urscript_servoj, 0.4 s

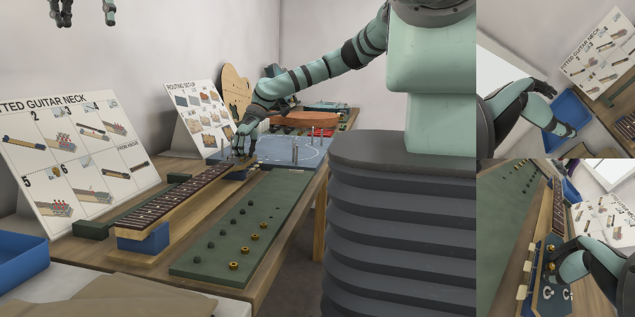R joints 34 69 -54 87 120 -49 -45, 440 -326 58, 0 -1 -100, 46 89 -1, 21, tips 13 23 105, 20 56 106, 5 56 105. L joints 77 75 -53 110 102 -95 82, 501 254 389, 0 0 -100, -100 0 0, 70, tips 12 2 105, 18 -80 105, 3 -81 105. Torso joints 383. Base. Camera 77 774 329, 32 -92 -24, -94 -33 0
servoj([0.5878, 1.1978, -0.9484, 1.5248, 2.0857, -0.8626, -0.7790]) # right
rq_move(188) # right
set_thumb([0.013, 0.023, 0.105]) # right
set_index([0.020, 0.056, 0.106]) # right
set_middle([0.005, 0.056, 0.105]) # right
servoj([1.3456, 1.3131, -0.9313, 1.9184, 1.7716, -1.6588, 1.4294]) # left
rq_move(34) # left
set_thumb([0.012, 0.002, 0.105]) # left
set_index([0.018, -0.080, 0.105]) # left
set_middle([0.003, -0.081, 0.105]) # left
set_torso([0.383])
set_base([0.000, 0.000, 0.0000])

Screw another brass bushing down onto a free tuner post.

servoj([0.7726, 0.9640, -0.9487, 1.1157, 2.4510, -1.6739, -1.3420]) # right
rq_move(187) # right
set_thumb([0.013, 0.022, 0.105]) # right
set_index([0.020, 0.057, 0.105]) # right
servoj([1.3450, 1.3126, -0.9314, 1.9175, 1.7711, -1.6581, 1.4286]) # left
set_index([0.017, -0.080, 0.105]) # left
set_base([0.000, 0.000, -0.0001])
